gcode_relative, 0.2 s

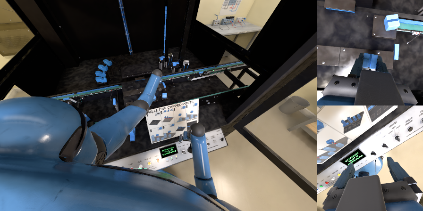R 407 -67 135, 8 3 -100, 26 -97 0, 94. L 783 339 207, 41 28 -87, 55 -83 0, 37. Base. Head 22 53. Camera 99 28 876, 56 22 -80, 37 -93 0

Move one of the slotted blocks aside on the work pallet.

T2 G91 G1 X0.2 Y0.0 Z1.3 A0.0 B0.0 C0.0 S27.0
